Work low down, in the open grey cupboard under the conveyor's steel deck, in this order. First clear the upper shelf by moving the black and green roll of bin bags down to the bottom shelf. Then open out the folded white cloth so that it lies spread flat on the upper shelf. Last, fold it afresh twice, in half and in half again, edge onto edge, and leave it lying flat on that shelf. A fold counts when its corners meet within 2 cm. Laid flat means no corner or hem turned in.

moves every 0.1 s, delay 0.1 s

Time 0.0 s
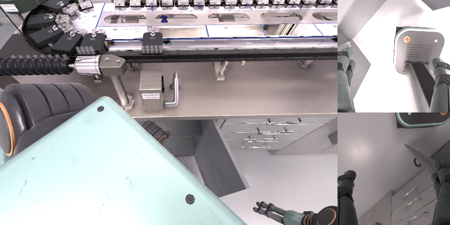C558 R593661244500600500427500569126t500425646i512574647m488574647e541627190 L488672303500600500573500431126t500575645i512426647m488426647e438615242 E544558

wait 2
R500503500e500503500 L500503500e500503500
R500507500e500507500 L500507500e500507500
R499510500e500512500 L500510500e500512500
R499513500e500515500 L499513500e500515500
R500517500e500518500 L499517500e500518500
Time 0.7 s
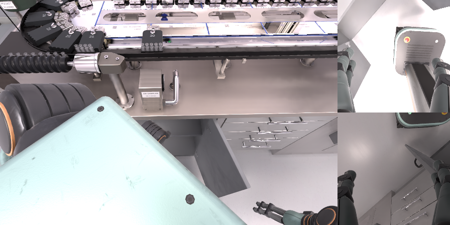C558 R592662244500600500427500569126t500425646i512574647m488574647e541627190 L489672303500600500573500431126t500575645i512426647m488426647e438614242 E544558

R500520500e500520500 L499520499e500520500
R500523500e500522499 L500523499e500522500
R499525499e499522499 L500525500e500522500
R499525499e499522499 L500526500e499522501
R500523500e499522499 L500524500e499522500
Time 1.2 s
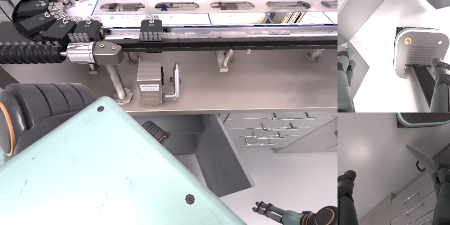C558 R592663244500600500427500569126t500425646i512574647m488574647e540626189 L488673303500600500573500431126t500575645i512426647m488426647e438614242 E544558

R500521500e500522500 L500521500e500522500
R500521500e500522500 L500521500e500522500
R500521500e500521500 L500520500e500521500
R500520500e500521500 L500519500e500520500
R500520500e500521500 L500520500e500521500
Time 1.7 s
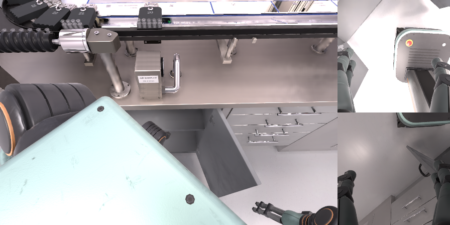C558 R593663244500600500427500569126t500425646i512574647m488574647e540627189 L488674303500600500573500431126t500575645i512426647m488426647e438615242 E544558

R500519500e500521500 L500520500e500521500
R499521499e500522500 L499522500e500521500
R499520500e500521500 L499520500e500521500
R500520500e500522500 L499520499e500521499
R500521500e500522500 L500521499e500521500
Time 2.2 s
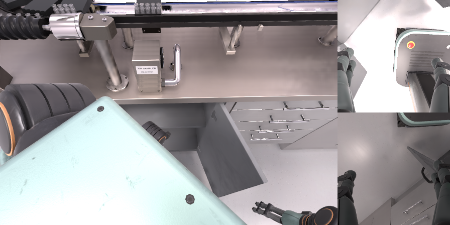C558 R592663244500600500427500569126t500425646i512574647m488574647e540626189 L488674303500600500573500431126t500575645i512426647m488426647e437614242 E544558

R500522499e500522499 L500522500e500522500
R499521499e500522500 L500521500e500522500
R500522500e500522500 L500522500e500522500
R500522500e500522500 L500522500e500522500
R500521500e500522500 L500521500e500522500
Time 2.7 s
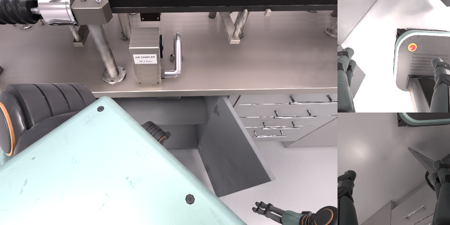C558 R593663244500600500427500569126t500425646i512574647m488574647e540626189 L488674303500600500573500431126t500575645i512426647m488426647e438614242 E544558

R500519500e500522500 L500519500e500522500
R500521500e500522500 L500521500e500522500
R500521500e500521500 L500521500e500521500
R499521500e500521500 L500521500e500521500
R499521500e499521500 L499521500e500521500
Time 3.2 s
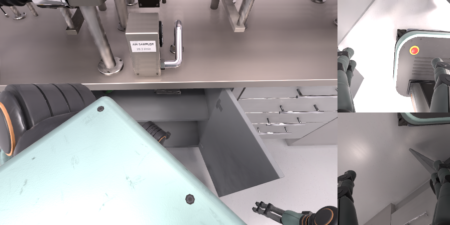C558 R593663244500600500427500569126t500425646i512574647m488574647e541626189 L489674303500600500573500431126t500575645i512426647m488426647e438614242 E544558

R500520500e500522500 L499520500e500521499
R500520500e500522500 L500521499e500521499
R500520500e500521500 L500521499e500521500
R499521499e500521500 L500521500e500521500
R500520499e500521500 L500520500e500521500
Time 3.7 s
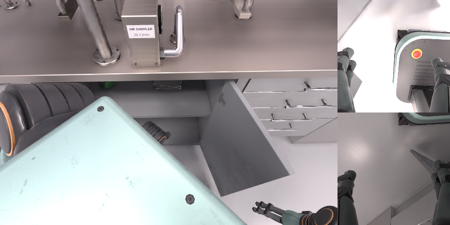C558 R593663244500600500427500569126t500425646i512574647m488574647e540626189 L488674303500600500573500431126t500575645i512426647m488426647e438614242 E544558

R500521500e500521500 L500521500e500521500
R500520500e500521500 L500519500e500521500
R500521500e500522500 L499521500e499522500
R500521500e500522500 L500521500e500522500
R500520500e500521500 L500520500e500521500
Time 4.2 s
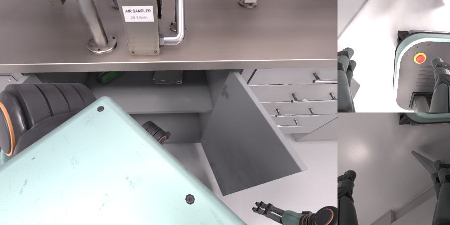C558 R593663244500600500427500569126t500425646i512574647m488574647e540626189 L488674303500600500573500431126t500575645i512426647m488426647e438614242 E544558

R500520500e500521500 L500520500e500521500
R500519500e500522500 L500520500e500522500
R500517500e501522501 L500517500e501521499
R499514500e501520501 L500514500e501520499
R499509500e500514501 L500509500e500514499
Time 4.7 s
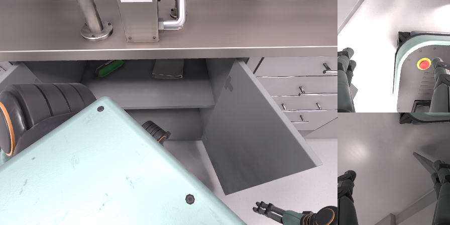C558 R593662244500600500427500569126t500425646i512574647m488574647e541626189 L489672303500600500573500431126t500575645i512426647m488426647e438614242 E544558

R500506500e500508500 L499506499e500508500
hold
L500501500
hold
L500501500
hold
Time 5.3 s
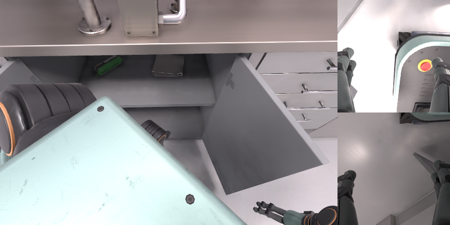C558 R593661244500600500427500569126t500425646i512574647m488574647e541627190 L489672303500600500573500431126t500575645i512426647m488426647e438615242 E544558

E501499
E506486
E516463
E525444
E525443
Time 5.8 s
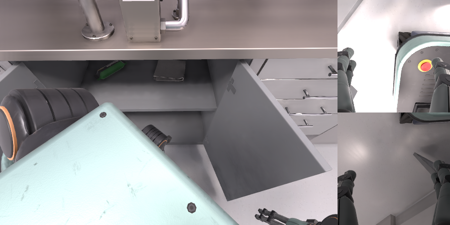C554 R593663240500600500430500571126t500425646i512574647m488574647e539629187 L491673302500600500570500429126t500575645i512426647m488426647e438616243 E546554

hold
hold
hold
hold
hold
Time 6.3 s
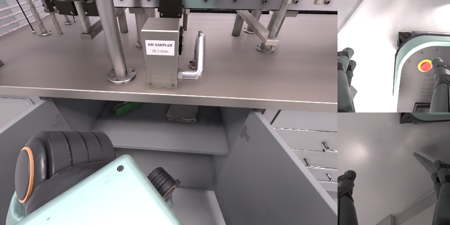C544 R593666231500600500435500576126t500425646i512574647m488574647e536632182 L496676300500600500565500424126t500575645i512426647m488426647e439619245 E550544

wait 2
L495489520506501503500t500494500i500506500m500506500
L491478540512502507500t500488500i500512500m500512500
L489473551515502508500t500488500i500512500m500512500
L489474550515502509500t500490500i500511500m500511500
L489474550516502509500t500493500i500509500m500509500
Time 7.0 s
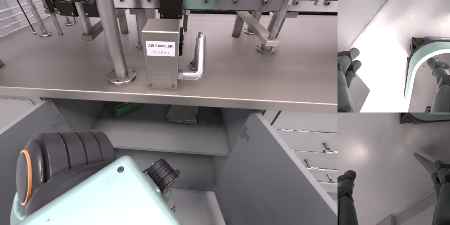C544 R593666231500600500435500576126t500425646i512574647m488574647e536632182 L493669313493599513563515424111t500565646i512437647m488437647e437623256 E550544

L489473551516503509500t500495500i500504500m500504500
L488474551515503509500t500495500i500504500m500504500
L488474551515502508500t500500501i500505500m500505500
L488474549515502508500t500502500i500502500m500502500
L488474549516502509500t500500499i500501500m500501500
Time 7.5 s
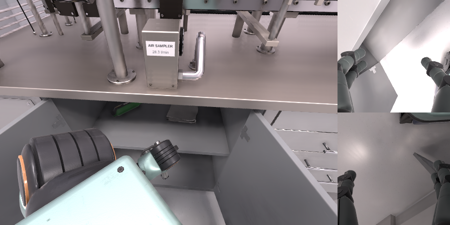C544 R593666231500600500435500576126t500425646i512574647m488574647e536632182 L487656340479590539555544429094t500557646i512446647m488446647e431624281 E550544

L488474550516502509500t500488500i500508500m500508500
L489474550515503508500t500497500i500499500m500499500
L489473550515503508500
L488474550516502509500t500504499
L488475549516502509500
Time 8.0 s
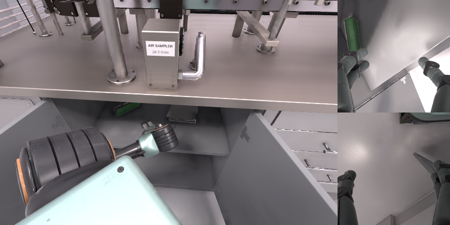C544 R593666230500600500435500576126t500425646i512574647m488574647e536632182 L480642367469572562544569442088t500553646i512448647m488448647e425616305 E550544

L489476546514503508500
L493483529509502505500
L497493510
hold
L499499499501500500500
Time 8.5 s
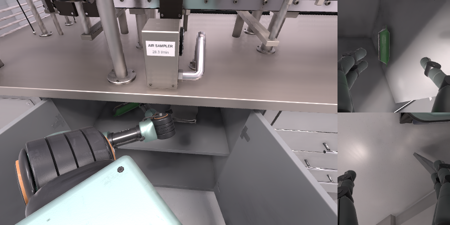C544 R593666230500600500435500576126t500425646i512574647m488574647e536632182 L476633385464555575534583455092t500555645i512446647m488446647e422607317 E550544

hold
hold
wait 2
L500499499
L500499498
hold
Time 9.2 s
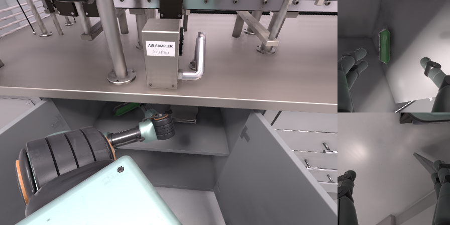C544 R593666230500600500435500576126t500425646i512574647m488574647e536632182 L476633385464555576534583456092t500555645i512446647m488446647e422607316 E550544

hold
hold
R500502499 L500501500
R500508499e500509500 L500507500e500508501
R499517499e500518500 L500516499e499517501
R499521500e500523501 L500521499e499522501
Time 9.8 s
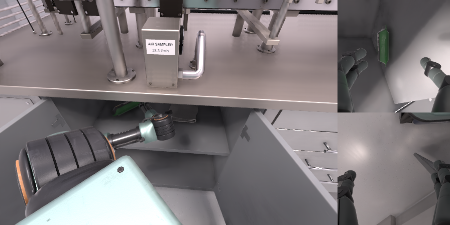C544 R593666230500600500435500576126t500425646i512574647m488574647e536630181 L476633385464555576534583456092t500555645i512446647m488446647e422607316 E550544

R500520500e500522501 L500519499e500521501
R500515500e501517501 L500514500e500516502
L500505500
hold
L500499499
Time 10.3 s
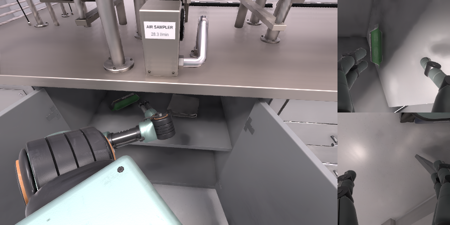C544 R593665231500600500435500576126t500425646i512574647m488574647e536632182 L476632385464554576534583456092t500555645i512446647m488446647e422607316 E550544

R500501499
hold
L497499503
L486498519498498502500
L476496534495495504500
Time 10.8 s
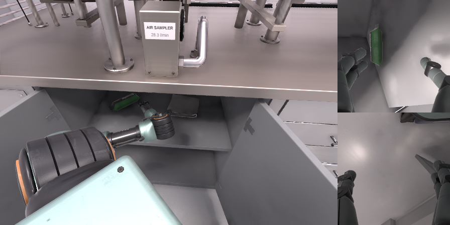C544 R593666230500600500435500576126t500425646i512574647m488574647e536632182 L475633386464555576534583456092t500555645i512446647m488446647e421607317 E550544

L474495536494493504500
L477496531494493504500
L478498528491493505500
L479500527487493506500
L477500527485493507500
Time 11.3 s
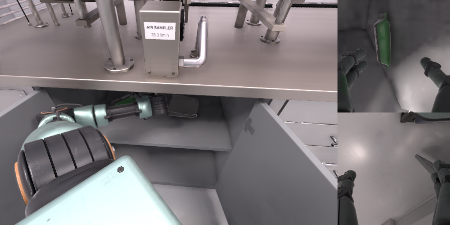C544 R593666230500600500435500576126t500425646i512574647m488574647e536632181 L461632404449561560532579447092t500555645i512446647m488446647e420589333 E550544

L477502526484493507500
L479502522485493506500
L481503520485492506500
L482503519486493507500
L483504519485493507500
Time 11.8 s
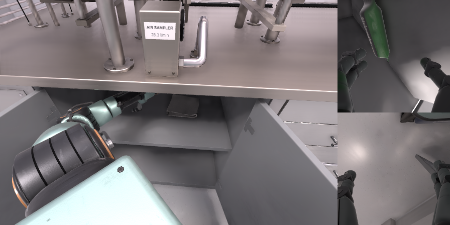C544 R593666230500600500435500576126t500425646i512574647m488574647e536632181 L449634416435568534532565431092t500555645i512446647m488446647e434597337 E550544

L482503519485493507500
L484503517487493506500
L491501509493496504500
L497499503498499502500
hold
